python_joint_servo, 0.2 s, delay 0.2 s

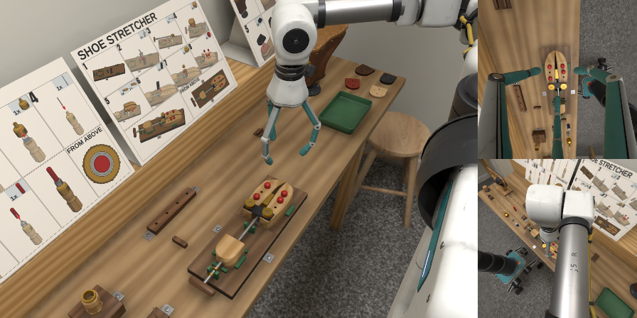R joints 83 87 -88 118 -94 85 70, 364 -380 199, 0 -1 -100, -78 62 -1, 80, tips 0 -46 199, 40 23 200, -40 23 200. Torso joints 422. Base. Camera 105 273 835, 36 -63 -69, -87 -50 0
arm.servo_j([1.449, 1.514, -1.541, 2.056, -1.638, 1.486, 1.219])
arm.gripper.move(0.080)
arm.move_thumb(0.000, -0.046, 0.199)
arm.move_index(0.040, 0.023, 0.200)
arm.move_middle(-0.040, 0.023, 0.200)
torso.move(0.422)
base.move(0.000, 0.000, 0.000)

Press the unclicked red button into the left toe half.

arm.servo_j([1.451, 1.512, -1.539, 2.055, -1.633, 1.495, 1.220])
arm.move_middle(-0.041, 0.023, 0.200)
